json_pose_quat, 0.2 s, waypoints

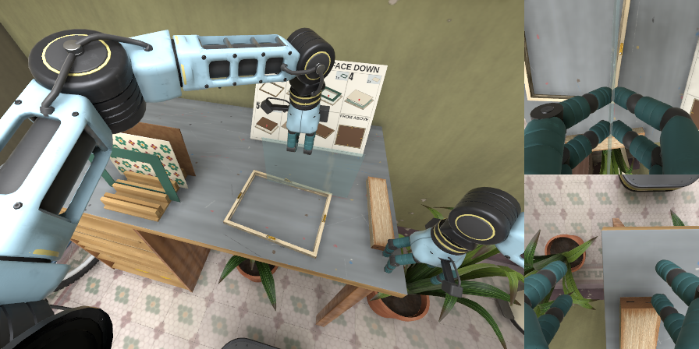R 387 -263 915, 0 0 -100, 0 100 0, 80, tips 19 -48 131, 19 48 131, -19 48 131, -19 -48 131. L 553 26 1065, 12 -7 -99, 99 -3 12, 0, tips 18 7 129, 19 -6 128, -19 -7 129, -19 6 129. Base. Head 14 49. Camera 130 17 1434, 64 16 -75, 25 -97 0
{"right": {"position": [0.387, -0.263, 0.915], "rotation": [0.000, 0.002, 1.000, 0.001], "gripper": 0.080, "thumb": [0.019, -0.048, 0.131], "index": [0.019, 0.048, 0.131], "middle": [-0.019, 0.048, 0.131], "ring": [-0.019, -0.048, 0.131]}, "left": {"position": [0.553, 0.026, 1.065], "rotation": [0.066, 0.717, 0.694, 0.019], "gripper": 0.000, "thumb": [0.018, 0.007, 0.129], "index": [0.019, -0.006, 0.128], "middle": [-0.019, -0.007, 0.129], "ring": [-0.019, 0.006, 0.129]}, "base": [0.000, 0.000, 0.000], "head": [0.249, 0.849]}

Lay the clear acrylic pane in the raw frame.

{"right": {"position": [0.386, -0.263, 0.915], "rotation": [0.001, 0.002, 1.000, 0.000]}, "left": {"position": [0.530, 0.051, 1.067], "rotation": [0.063, 0.678, 0.731, 0.047], "thumb": [0.019, -0.001, 0.125], "index": [0.019, 0.008, 0.121], "middle": [-0.019, 0.009, 0.120], "ring": [-0.019, -0.011, 0.120]}}
